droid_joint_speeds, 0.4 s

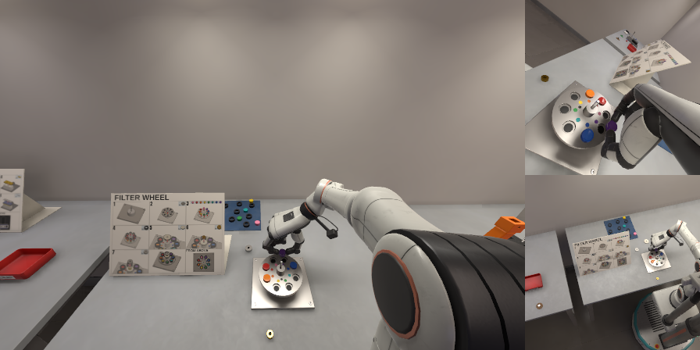R joints 9 2 116 15 85 -137, 475 70 63, 2 1 -100, 5 100 1, 10, tips 25 44 154, 25 85 157, 9 64 89, -14 61 79, -31 59 72. Torso joints 384. Base. Camera 32 154 629, 88 -2 -47, -3 -100 0

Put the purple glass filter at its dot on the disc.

[0.04, -0.08, 0.09, -0.01, 0.00, -0.02, 1.00, 0.000, 0.000, 0.000, 0.000, 0.000, 0.000, 0.000, 0.000, 0.000, 0.000, 0.000, 0.000, 0.000, 0.000, 0.000, 0.000, 0.000, 0.000, 0.000]
